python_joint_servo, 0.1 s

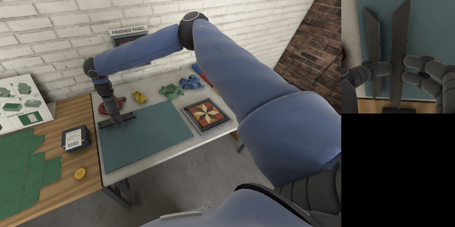R joints 94 8 -110 89 -71 4 -16, 759 105 858, 0 0 -100, -99 -12 0, 18, tips 0 -22 159, 15 19 160, -15 18 161. Torso joints 725. Camera 133 -27 1538, 63 -21 -74, -31 -95 0
arm.servo_j([1.641, 0.145, -1.918, 1.546, -1.234, 0.073, -0.286])
arm.gripper.move(0.018)
arm.move_thumb(0.000, -0.022, 0.159)
arm.move_index(0.015, 0.019, 0.160)
arm.move_middle(-0.015, 0.018, 0.161)
torso.move(0.725)

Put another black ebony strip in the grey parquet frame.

arm.servo_j([1.641, 0.145, -1.918, 1.545, -1.235, 0.074, -0.287])
arm.gripper.move(0.003)
arm.move_thumb(0.000, -0.013, 0.155)
arm.move_index(0.015, 0.012, 0.157)
arm.move_middle(-0.015, 0.011, 0.157)
